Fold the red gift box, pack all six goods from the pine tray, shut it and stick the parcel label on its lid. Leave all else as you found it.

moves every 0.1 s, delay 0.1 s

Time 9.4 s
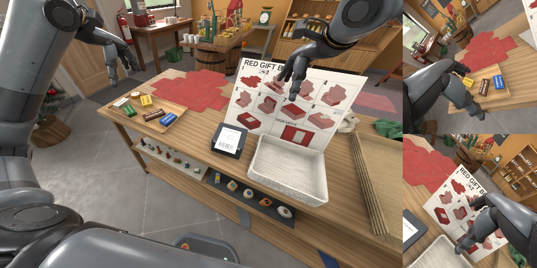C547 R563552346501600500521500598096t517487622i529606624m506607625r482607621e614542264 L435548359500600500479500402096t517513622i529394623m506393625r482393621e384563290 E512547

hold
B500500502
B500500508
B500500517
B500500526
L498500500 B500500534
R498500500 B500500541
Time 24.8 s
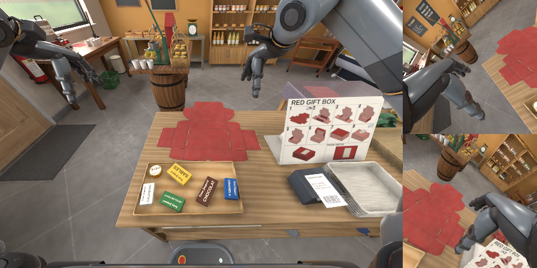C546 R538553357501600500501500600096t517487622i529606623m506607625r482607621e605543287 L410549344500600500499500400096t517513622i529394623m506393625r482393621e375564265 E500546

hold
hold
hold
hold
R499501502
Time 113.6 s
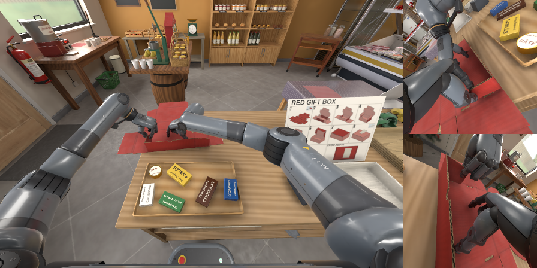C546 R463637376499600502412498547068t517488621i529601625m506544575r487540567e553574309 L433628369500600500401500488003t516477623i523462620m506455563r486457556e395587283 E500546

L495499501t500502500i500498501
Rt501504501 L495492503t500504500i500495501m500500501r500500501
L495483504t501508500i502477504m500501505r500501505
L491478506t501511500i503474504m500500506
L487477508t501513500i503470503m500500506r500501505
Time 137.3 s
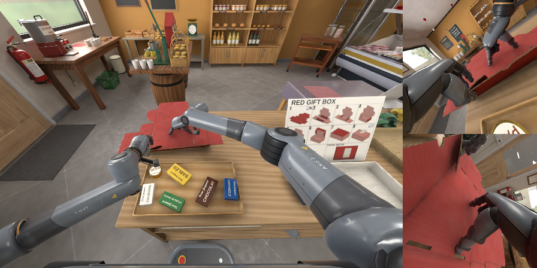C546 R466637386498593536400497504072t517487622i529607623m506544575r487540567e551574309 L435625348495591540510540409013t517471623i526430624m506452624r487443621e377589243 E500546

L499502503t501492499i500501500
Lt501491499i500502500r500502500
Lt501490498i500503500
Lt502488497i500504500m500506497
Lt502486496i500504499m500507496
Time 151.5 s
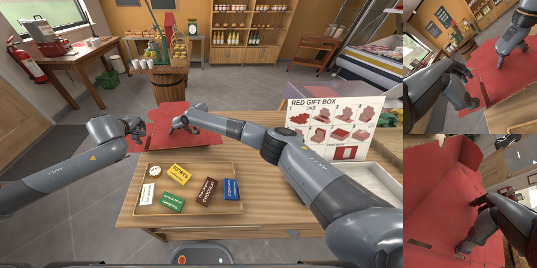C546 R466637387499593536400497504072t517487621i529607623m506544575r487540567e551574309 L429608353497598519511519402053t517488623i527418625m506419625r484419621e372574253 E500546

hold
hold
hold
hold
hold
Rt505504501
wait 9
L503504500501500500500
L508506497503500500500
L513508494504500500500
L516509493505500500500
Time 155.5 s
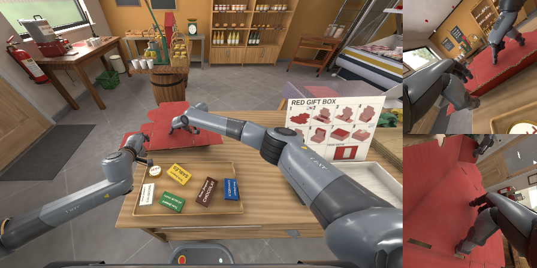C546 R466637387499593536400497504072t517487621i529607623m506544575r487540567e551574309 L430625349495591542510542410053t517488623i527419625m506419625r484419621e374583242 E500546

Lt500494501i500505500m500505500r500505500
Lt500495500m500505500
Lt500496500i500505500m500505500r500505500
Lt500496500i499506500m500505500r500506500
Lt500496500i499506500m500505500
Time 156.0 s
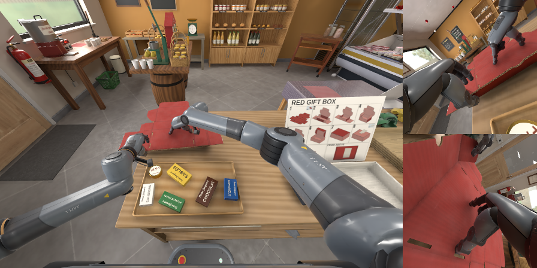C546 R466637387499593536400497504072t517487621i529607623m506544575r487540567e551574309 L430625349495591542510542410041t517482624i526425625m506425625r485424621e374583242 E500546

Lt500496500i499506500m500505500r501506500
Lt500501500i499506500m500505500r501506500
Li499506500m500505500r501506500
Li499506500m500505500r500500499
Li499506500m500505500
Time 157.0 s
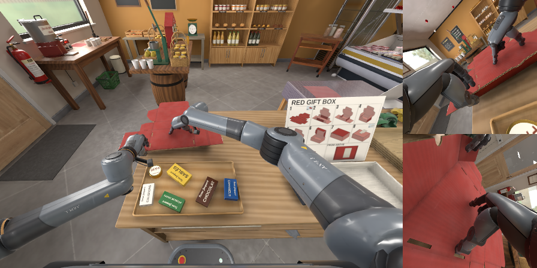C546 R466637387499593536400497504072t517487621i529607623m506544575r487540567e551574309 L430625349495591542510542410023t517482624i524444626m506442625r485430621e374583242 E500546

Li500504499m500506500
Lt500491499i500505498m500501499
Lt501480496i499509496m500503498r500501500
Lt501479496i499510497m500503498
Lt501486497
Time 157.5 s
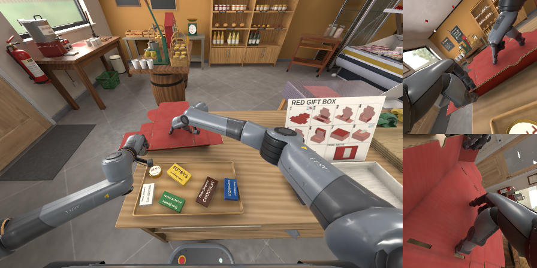C546 R466637387499593536400497504072t517487621i529607623m506544575r487540567e551574309 L430625349495591542510542410003t517470622i523455623m506447624r485430621e374583242 E500546

Lt501488497i499507497m500505498r500502500
Lt502485495i499509496m500506497r500502500
Lt502483494i499510495r500503499
Lt502482494i499511495m500506498
Lr500502500
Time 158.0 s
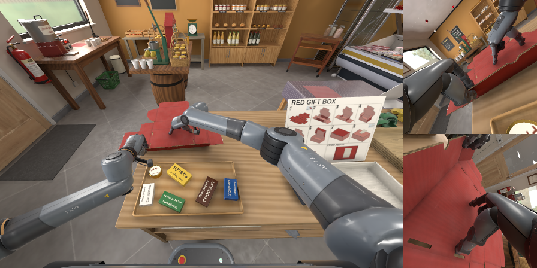C546 R466637387499593536400497504072t517487621i529607623m506544575r487540567e551574309 L430625349495591542510542410000t517469622i523455623m506450623r486433620e374583242 E500546

Lt502482494
Lt502480494m500505499
Lr500502500
hold
hold
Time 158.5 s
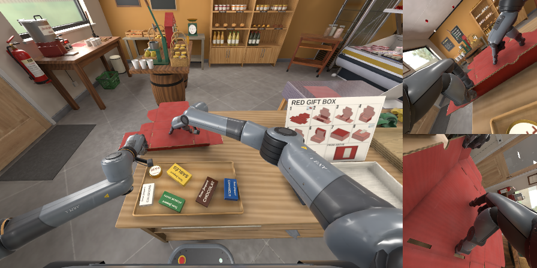C546 R466637387499593536400497504072t517487621i529607623m506544575r487540567e551574309 L430625349495591542510542410000t517469623i523455623m506452624r486436620e374583242 E500546

Lm500504498r500502500
hold
hold
Lr500502500
hold
hold
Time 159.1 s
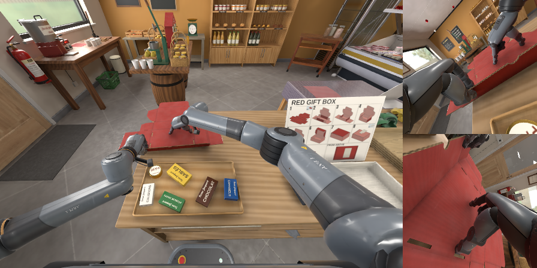C546 R466637387499593536400497504072t517487621i529607623m506544575r487540567e551574309 L430625349495591542510542410000t517469623i523455623m506452624r486439620e374583242 E500546

Lr500502500
hold
Lt503479493i499512494
Lt503477491i499513493m500504497r500502499
Lt503474490i499515492m500505497r500503499
Lt502481493i499512494m500503498r500501500
Lt502482494
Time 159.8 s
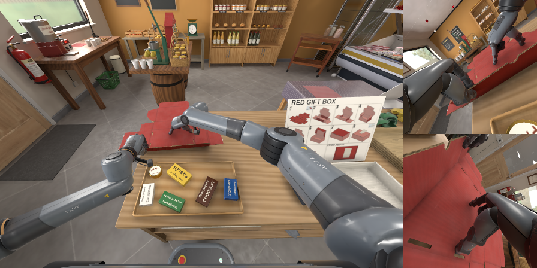C546 R466637387499593536400497504072t517487621i529607623m506544575r487540567e551574309 L430625349495591542510542410000t517468623i523455623m506453623r486443620e374583242 E500546

Lt503479493i499515493m500504498r500501500
Lt503476490i499516491m500505497
Ri500500499 Lt503477492i499516492
Lt503475490r500501500
Lt504473489i499518490m500505497r500502500
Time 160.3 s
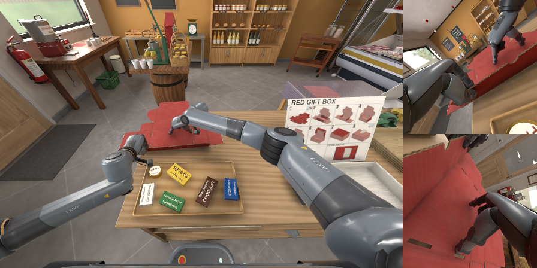C546 R466637387499593536400497504072t517487621i529607623m506544575r487540567e551574309 L430625349495591542510542410000t517468623i523455623m506453623r487444620e374583242 E500546

hold
hold
Lr500502500
hold
hold
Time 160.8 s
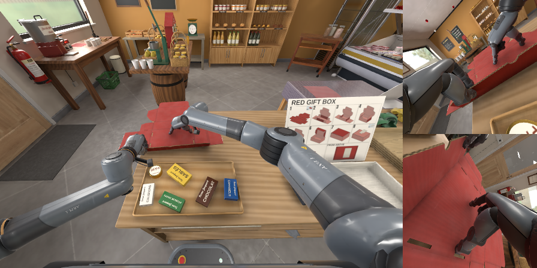C546 R466637387499593536400497504072t517487621i529607623m506544575r487540567e551574309 L430625349495591542510542410000t517468622i523454623m506453623r487446620e374583242 E500546

Lr500502499
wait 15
Li498519489
hold
hold
hold
hold
hold
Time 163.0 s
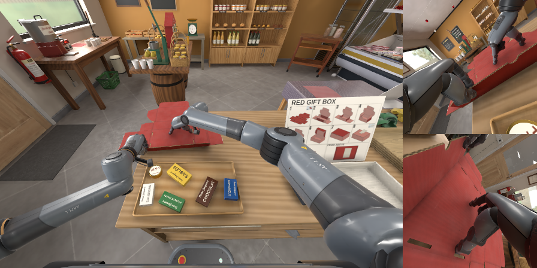C546 R466637387499593536400497504072t517487621i529607623m506544575r487540567e551574309 L430625349495591542510542410000t517468622i523454623m506453623r487448619e374583242 E500546

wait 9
Li498520489m500504498
hold
hold
hold
hold
hold
hold
hold
Ri500500499
hold
hold
L499502504498500500500
L499501506495500499500
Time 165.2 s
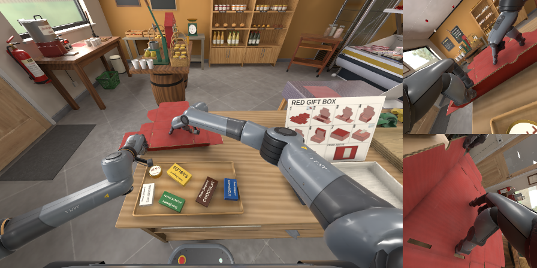C546 R466637387499593536400497504072t517487621i529607623m506544575r487540567e551574309 L430625349495591542510542410000t517467622i523454623m506453623r487448619e374583242 E500546

L499501508493500499500
R500514500 L498501510492500500500
L498501510491501499500
L498501510490500499500
L498502510490500499500
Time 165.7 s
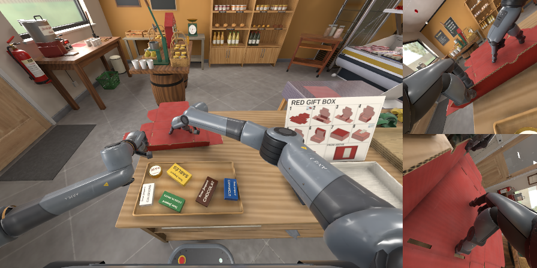C546 R466637387499593536400497504072t517487621i529607623m506544575r487540567e551574309 L430624352497596529510529405000t517468622i523455623m506453623r487448619e373579249 E500546

L498502510491500499500
L498503510491500499500
L498503511491500499500
L498503511490500499500
L498504511490500499500
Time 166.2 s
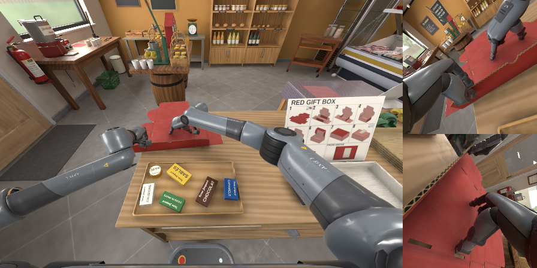C546 R466637387499593536400497504072t517487621i529607623m506544575r487540567e551574309 L429624355498599514511514402000t517468622i523455623m506453623r487448619e374577256 E500546

L498505511491500499500
L498505510491501499500
Ri500501499 L498506510491501499500
L498506510491500499500
L498507509491500499500i498521488m500503498
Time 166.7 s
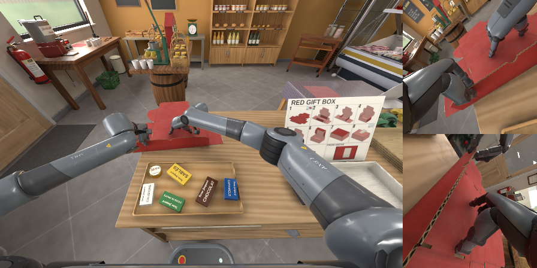C546 R466637387499593536400497504072t517487621i529607623m506544575r487540567e551574309 L429624359501600495511495401000t517467622i523454623m506453623r487448619e377577265 E500546

L498507510491500499500e506498515
L498507510491500499500
L498507510491500499500
L498508509491500499500
L499508509491500499500
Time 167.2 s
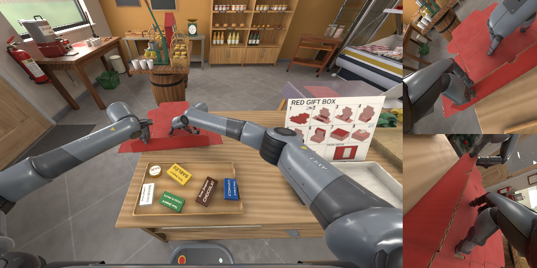C546 R466637387499593536400497504072t517487621i529607623m506544575r487540567e551574309 L429626362502598478511478403000t517467622i523455623m506453623r487448619e381576273 E500546

L499508508491500499500
L499509508491500499500
L499509508491500499500
L499509508491501499500
L499510508491501499500
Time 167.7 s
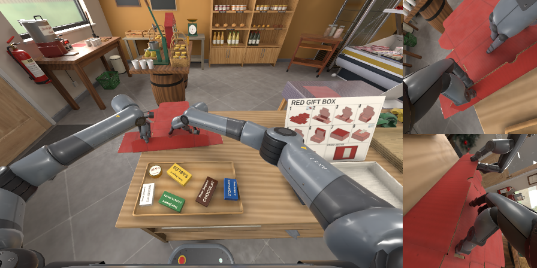C546 R466637387499593536400497504072t517487621i529607623m506544575r487540567e551574309 L428627365504593464511463408000t517467622i523454623m506453623r487448619e385576280 E500546

L498510508491500499500
L498511507491500499500
L499511507491500499500
L499511507491500499500
L499511506491500499500
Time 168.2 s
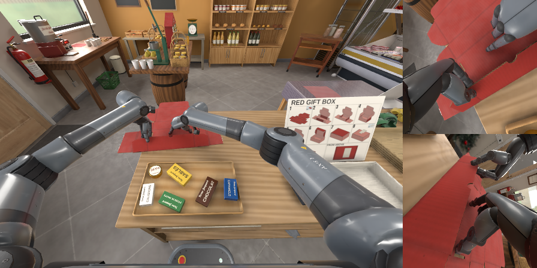C546 R466637387499593536400497504072t517487621i529607623m506544575r487540567e551574309 L428629367506585448509448415000t517467622i523454623m506453623r487448619e392577288 E500546

L498511506491500499500
Rt505504501 L498511505492500499500
L499503503500500500500
L499502501502500500500i498521488m500502500
hold
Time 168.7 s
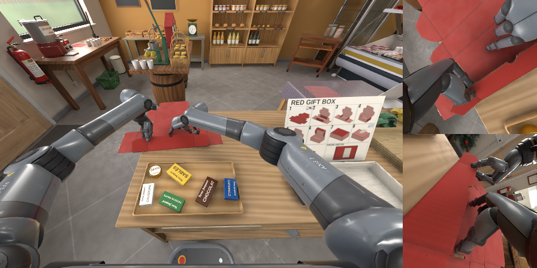C546 R466637387499593536400497504072t517487621i529607623m506544575r487540567e550574309 L428631368507579439509438422000t517468622i523455623m506454623r487448619e397576293 E500546

hold
hold
hold
Ri500500499
hold
hold
hold
hold
hold
hold
hold
hold
hold
Rt506504501
Lt504474490i498522487m500502498
hold
hold
hold
Ri500501499
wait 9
Rt505504501
hold
hold
hold
hold
hold
hold
hold
Li498523487m500501500
hold
hold
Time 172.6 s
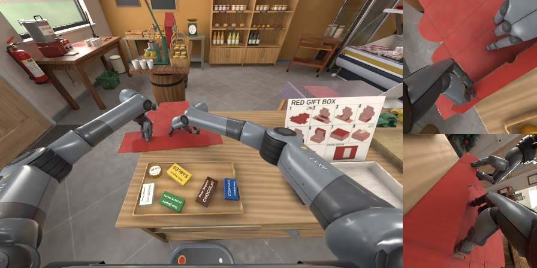C546 R466637387499593536400497504072t517487621i529607623m506544575r487540567e551574309 L428630368507579439509439422000t517468623i523455623m506453623r487448619e397576293 E500546

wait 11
L499506501
L499507501500501500500
L499508501
L499510501500501500500
Ri500500499 L499512501499501500500
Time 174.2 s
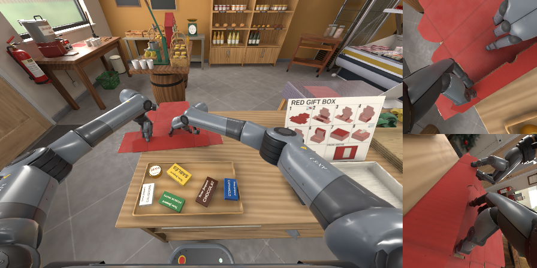C546 R466637387499593536400497504072t517487621i529607623m506544575r487540567e551574309 L428630368507579439508439421000t517468623i523455623m506453623r487448619e397576293 E500546

L499502502499500500500
Ri500500499 L499501502
hold
hold
hold
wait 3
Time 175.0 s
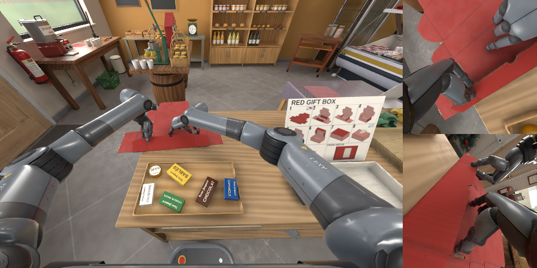C546 R466637387499593536400497504072t517487621i529607623m506544575r487540567e551574309 L428630368506579439508438422000t517468623i523455623m506453623r487448619e397576293 E500546

hold
hold
hold
Ri500501499
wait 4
L499504503501500500500
L499503502504500500500
L500502500507500500500
L500501497511500501500
L500500495513500501500
L501500494514500501500
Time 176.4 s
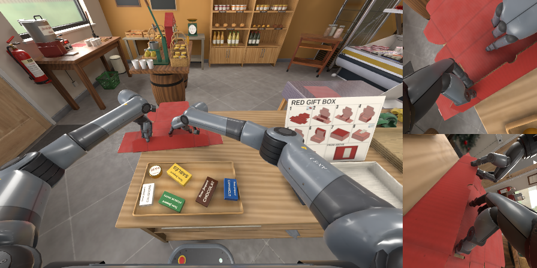C546 R466637387499593536400497504072t517487621i529607623m506544575r487540567e551574309 L428629367505585448509447415000t517468623i523455623m506453623r487448619e392577288 E500546

L501500493514500501500
L501500492514500501500
L501501492514500501500
L501501491514501501500
L501502491514501501500
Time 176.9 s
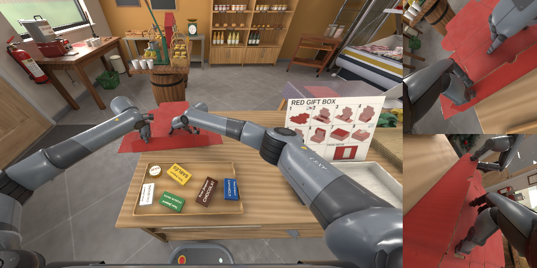C546 R466637387499593536400497504072t517487621i529607623m506544575r487540567e551574309 L429626364503596473511472404000t517468623i523455623m506453624r487448619e382577276 E500546

L501502491514500501500
L501503490513500501500
L501504490513500501500
L501504491514500501500e491498477
L501505491513501502500e493499478
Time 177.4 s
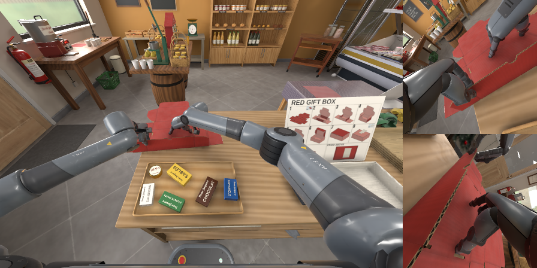C546 R466637387499593536400497504072t517487621i529607623m506544575r487540567e551574309 L429624358500600502511502401000t517467623i523455623m506453624r487448619e375576260 E500546

Ri500501499 L501505492511501502500
L501506494509500501500
Ri500501499 L500506496507500500500
Ri500501499
Ri500501499
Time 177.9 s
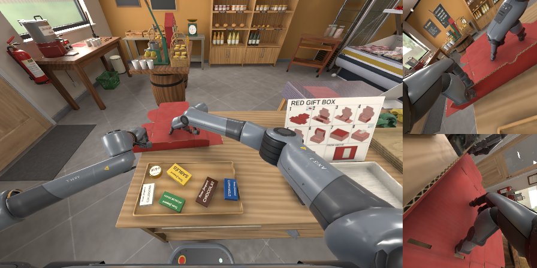C546 R466637387499593536400497504072t517487621i529607623m506544575r487540567e550574309 L430625355498598520511520403000t517467623i523455623m506453624r487448619e373578253 E500546

Ri500501499
Ri500501499
Ri500501499 Lt505475490i498523486m500503498
Ri500501499
Ri500501499 L499502503
Ri500501499
Ri500501499
R501515500i500501499
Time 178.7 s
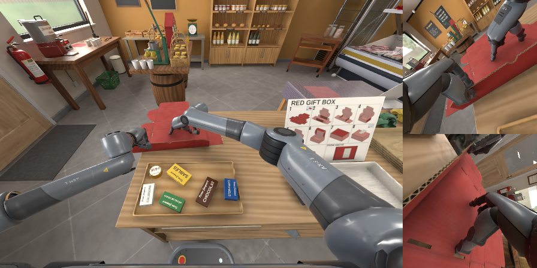C546 R466637387499593536400497504072t517487621i529607623m506544575r487540567e551574309 L430624354498598520511520403000t517468623i523455623m506453623r487448619e373578253 E500546

Ri500501499 Lt504476491i498522487m500502499
Ri500501499 Lt502488497i499511495m500501500
R501514500i500501499 Lt500501500i500499500m500499500
Ri500501499 Lr500499500
Ri500501499 Lt500501500i500499501m500498500r500498500
Ri500501499 Lt500501500i500499501m500498500r500497500
Ri500501499 Lt500503500i500498500m500497500r500496500
